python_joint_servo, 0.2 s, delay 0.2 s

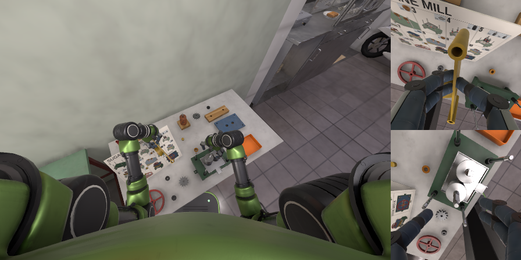R joints -13 -14 129 30 -87 138, 377 -87 291, -2 1 -100, -47 -88 0, 71, tips 0 -45 145, 12 44 147, -12 44 147. L joints 10 -9 134 32 -98 137, 408 225 340, 0 0 -100, 71 -71 0, 0, tips 0 6 144, 12 -8 146, -12 -8 146. Torso joints 775. Base. Head 0 60. Camera 99 6 1024, 50 0 -87, 0 -100 0
right.servo_j([-0.235, -0.238, 2.247, 0.523, -1.521, 2.408])
right.gripper.move(0.071)
right.move_thumb(0.000, -0.045, 0.145)
right.move_index(0.012, 0.044, 0.147)
right.move_middle(-0.012, 0.044, 0.147)
left.servo_j([0.179, -0.161, 2.338, 0.563, -1.703, 2.391])
left.gripper.move(0.000)
left.move_thumb(0.000, 0.006, 0.144)
left.move_index(0.012, -0.008, 0.146)
left.move_middle(-0.012, -0.008, 0.146)
torso.move(0.775)
base.move(0.000, 0.000, 0.000)
head.move(-0.001, 1.046)

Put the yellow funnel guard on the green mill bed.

right.servo_j([-0.230, -0.237, 2.245, 0.527, -1.521, 2.403])
right.gripper.move(0.073)
right.move_middle(-0.012, 0.045, 0.147)
left.servo_j([0.175, -0.159, 2.339, 0.562, -1.706, 2.397])
left.move_thumb(0.000, -0.020, 0.128)
left.move_index(0.012, 0.018, 0.131)
left.move_middle(-0.012, 0.020, 0.128)
base.move(0.001, -0.054, 0.089)
